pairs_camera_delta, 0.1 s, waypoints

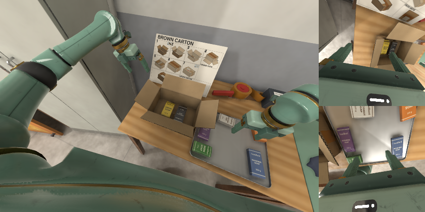R 342 109 435, 0 55 83, 95 26 -17, 76. L -110 -186 565, 37 52 77, 85 14 -50, 110. Base. Camera 583, 0 -56 -83

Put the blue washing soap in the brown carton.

R: position x=+40 y=+37 z=+3 rotation rx=-0.2 ry=+0.5 rz=+0.2 | L: position x=+0 y=+0 z=+0 rotation rx=-0.5 ry=-0.6 rz=-0.3 | base forward=+0 left=+0 turn_left=+0.1
